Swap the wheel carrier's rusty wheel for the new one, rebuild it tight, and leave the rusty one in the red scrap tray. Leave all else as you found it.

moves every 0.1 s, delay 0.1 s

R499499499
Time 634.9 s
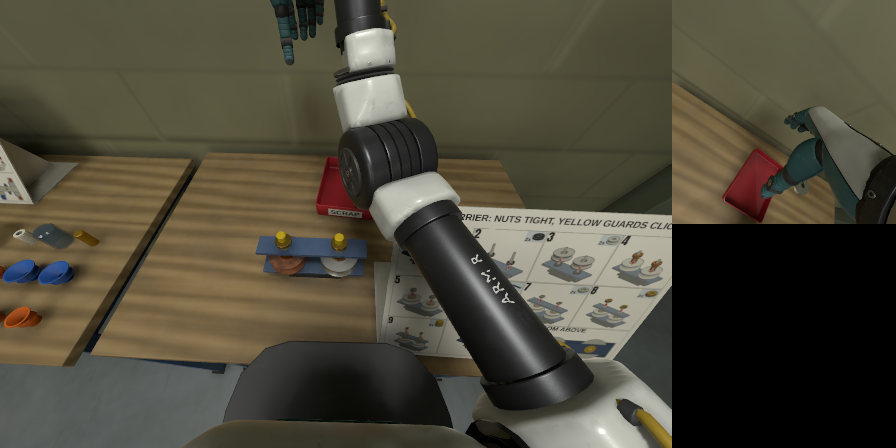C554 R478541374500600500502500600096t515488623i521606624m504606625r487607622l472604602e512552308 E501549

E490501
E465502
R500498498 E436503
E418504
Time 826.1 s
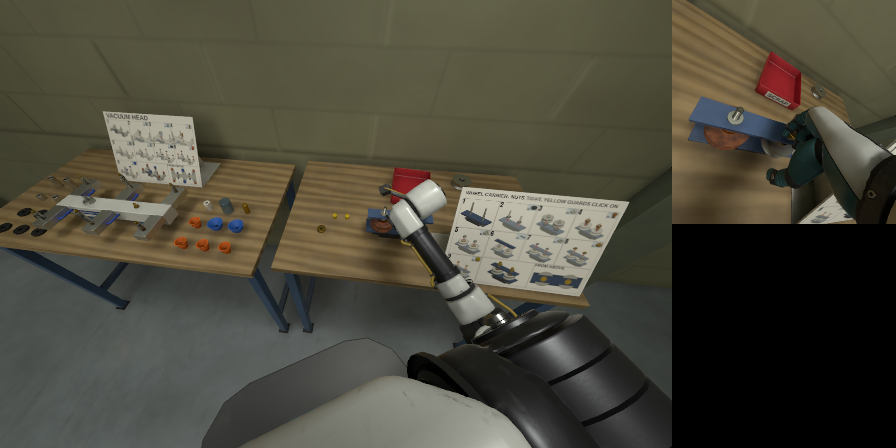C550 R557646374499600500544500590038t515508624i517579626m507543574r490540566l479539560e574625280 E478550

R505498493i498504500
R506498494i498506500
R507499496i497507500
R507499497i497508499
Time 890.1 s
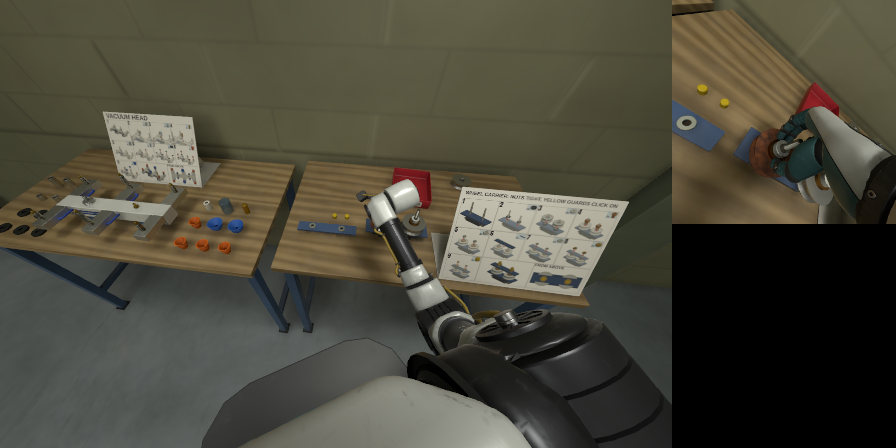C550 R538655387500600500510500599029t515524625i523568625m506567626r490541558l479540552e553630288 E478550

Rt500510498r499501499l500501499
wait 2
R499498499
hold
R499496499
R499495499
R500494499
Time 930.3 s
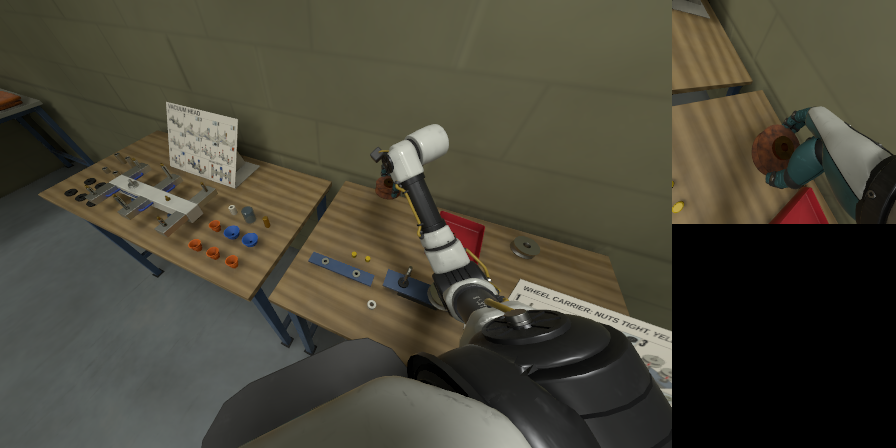C550 R538622391500600500484500599067t515504625i523587625m506584626r489543556l478542551e562617304 E478550

R505486518501488500500
R507486518501487500500
R509486517501487500500t503535496i498482499
R513486515501486500500
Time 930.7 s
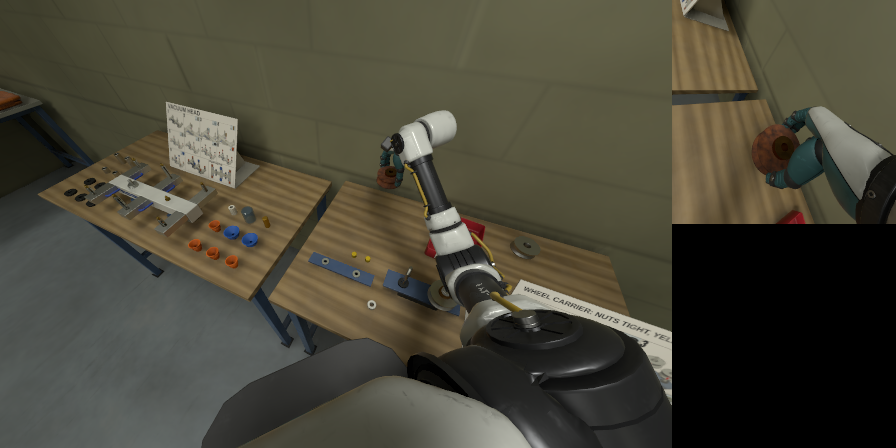C550 R540618399500600500467500594067t514504625i523587625m506584626r489543556l478542551e563611310 E478550

R517486512501485500500
R522486509500485500500
R525487506500484500500
R528487502500484500500
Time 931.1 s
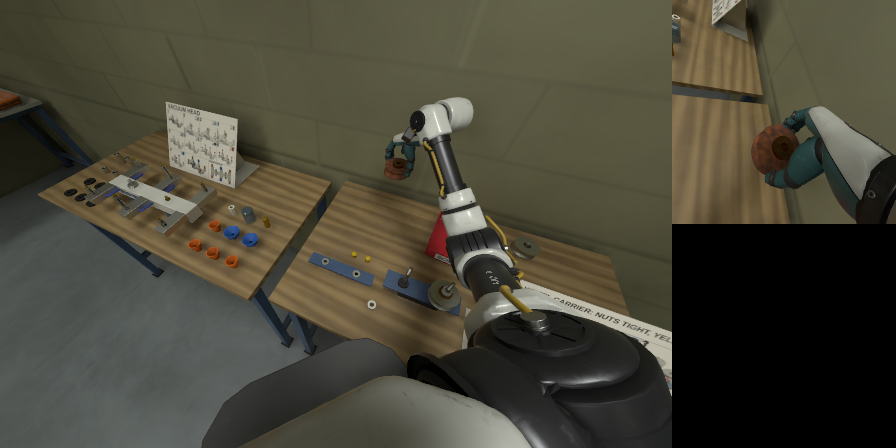C550 R547615405500600500448500585067t516504625i523587625m506584626r489543556l478542551e567603315 E478550

R530488497501484501500
R533489493501484501500
R535491489500484500500
R535494486500485500500t501535496
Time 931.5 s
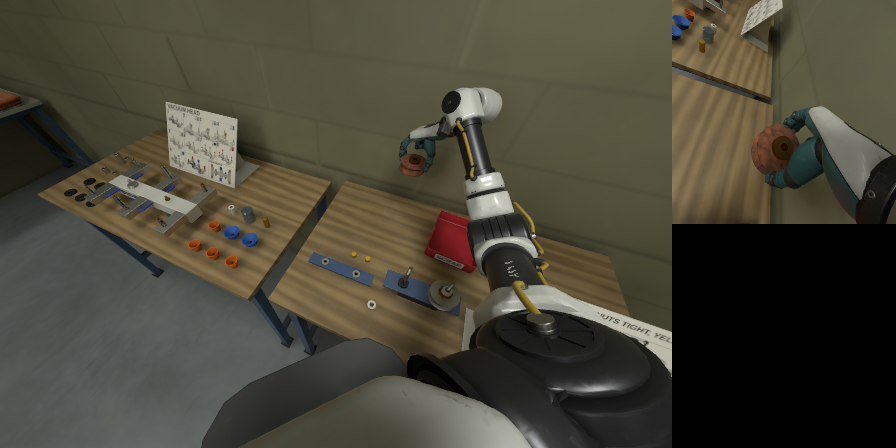C550 R560612406499600500429500571067t516504625i523587625m506584626r489543556l478542551e575594316 E478550

R534497484500486500500
R533500481500487500500
R529502480500489500500
R518501485500493500500
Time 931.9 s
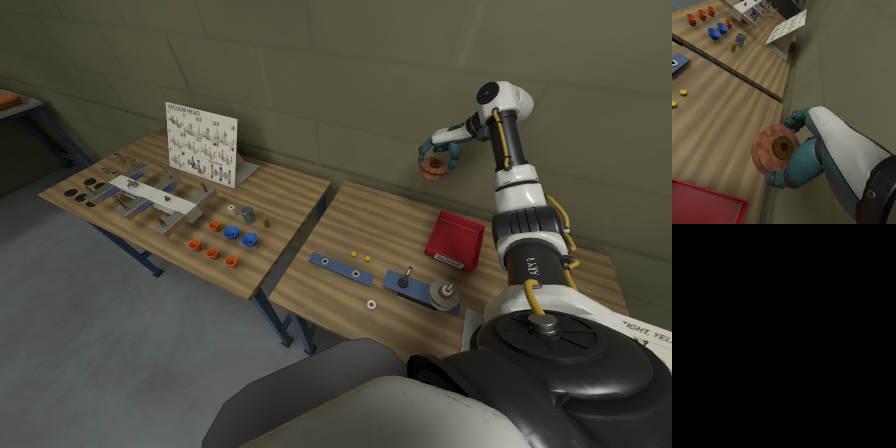C550 R574613400499600500416500554067t515504625i523587625m506584626r489543556l478542551e583587314 E478550

hold
hold
hold
R499495498
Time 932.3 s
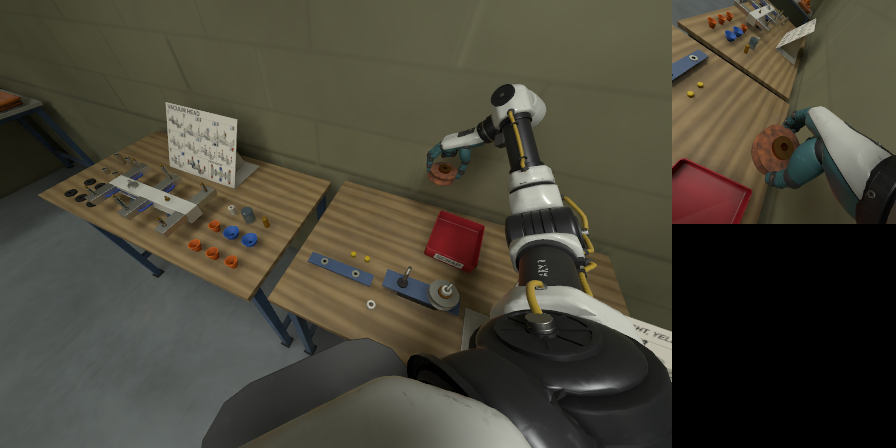C550 R579614397499600500413499549067t515504625i523587625m506584626r489543556l478542551e586586312 E478550

R502496496
R511503487500496500500
R520510478500493499500
R525516473500492500500
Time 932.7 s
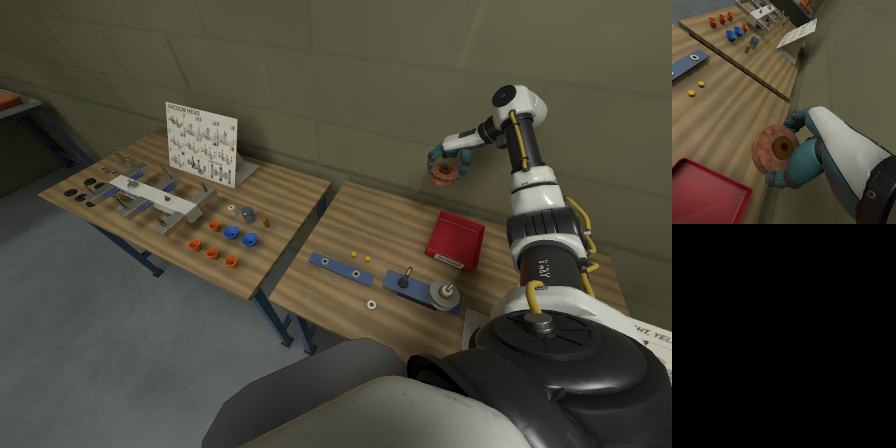C550 R580615397499600500413499549067t515504625i523587625m506584626r489543556l478542551e588586311 E478550

R523518472500492500500
R520520472500493500500
R518522471500494500500
R516522471500495500500
